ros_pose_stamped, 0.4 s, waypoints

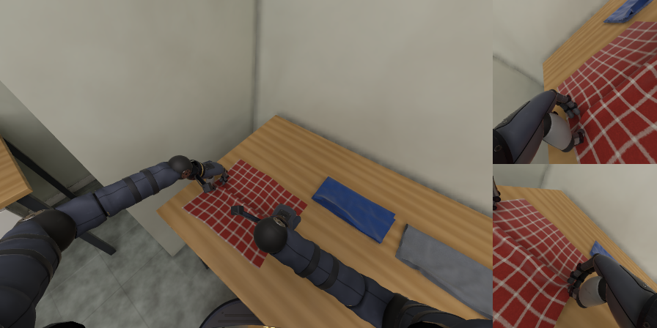R 388 -99 53, 3 -2 -100, 84 -54 3, 0, tips 16 41 123, 24 55 125, 6 55 124, -10 43 56, -22 42 51. L 572 112 14, 2 -2 -100, -72 69 -3, 29, tips 15 -26 123, 24 -69 124, 6 -70 124, -10 -40 62, -21 -40 56. Base. Head 0 50. Camera 126 0 671, 64 0 -77, 0 -100 0
right_pose: {position: {x: 0.3882, y: -0.0985, z: 0.0526}, orientation: {x: 0.877, y: 0.481, z: 0.006, w: 0.015}}
right_gripper: {position: 0.0000}
right_thumb: {thumb_x: 0.0158, thumb_y: 0.0408, thumb_z: 0.1227}
right_index: {index_x: 0.0235, index_y: 0.0553, index_z: 0.1247}
right_middle: {middle_x: 0.0057, middle_y: 0.0546, middle_z: 0.1241}
right_ring: {ring_x: -0.0097, ring_y: 0.0427, ring_z: 0.0559}
right_little: {little_x: -0.0219, little_y: 0.0419, little_z: 0.0510}
left_pose: {position: {x: 0.5716, y: 0.1115, z: 0.0142}, orientation: {x: -0.392, y: 0.920, z: -0.012, w: 0.005}}
left_gripper: {position: 0.0287}
left_thumb: {thumb_x: 0.0154, thumb_y: -0.0256, thumb_z: 0.1230}
left_index: {index_x: 0.0235, index_y: -0.0687, index_z: 0.1242}
left_middle: {middle_x: 0.0059, middle_y: -0.0700, middle_z: 0.1237}
left_ring: {ring_x: -0.0095, ring_y: -0.0402, ring_z: 0.0620}
left_little: {little_x: -0.0207, little_y: -0.0397, little_z: 0.0560}
base: {forward: 0.0000, left: 0.0000, turn_left: 0.000}
head: {pan: 0.000, tilt: 0.872}

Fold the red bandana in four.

right_pose: {position: {x: 0.3886, y: -0.0985, z: 0.0525}, orientation: {x: 0.877, y: 0.481, z: 0.006, w: 0.015}}
right_thumb: {thumb_x: 0.0166, thumb_y: 0.0487, thumb_z: 0.1197}
right_index: {index_x: 0.0221, index_y: 0.0517, index_z: 0.1231}
right_middle: {middle_x: 0.0054, middle_y: 0.0515, middle_z: 0.1228}
right_ring: {ring_x: -0.0098, ring_y: 0.0429, ring_z: 0.0557}
right_little: {little_x: -0.0213, little_y: 0.0412, little_z: 0.0512}
left_pose: {position: {x: 0.5728, y: 0.1105, z: 0.0123}, orientation: {x: -0.392, y: 0.920, z: -0.013, w: 0.005}}
left_gripper: {position: 0.0126}
left_thumb: {thumb_x: 0.0159, thumb_y: -0.0350, thumb_z: 0.1214}
left_index: {index_x: 0.0228, index_y: -0.0608, index_z: 0.1234}
left_middle: {middle_x: 0.0059, middle_y: -0.0625, middle_z: 0.1230}
left_ring: {ring_x: -0.0095, ring_y: -0.0402, ring_z: 0.0581}
left_little: {little_x: -0.0210, little_y: -0.0402, little_z: 0.0532}
head: {pan: 0.000, tilt: 0.875}
